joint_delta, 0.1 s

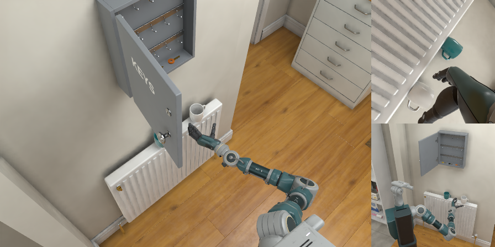R joints -44 36 43 100 -62 -17 25, 304 -704 781, 20 -98 0, 98 20 0, 96, tips 15 -12 123, 21 101 126, 4 106 126, -13 107 122, -27 101 104. Torso joints 551. Camera 329 124 2089, 4 -54 -84, -100 -7 0

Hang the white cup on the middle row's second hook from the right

R509508500485500506502500t500503501i500500500m500497500r500497500l499496503
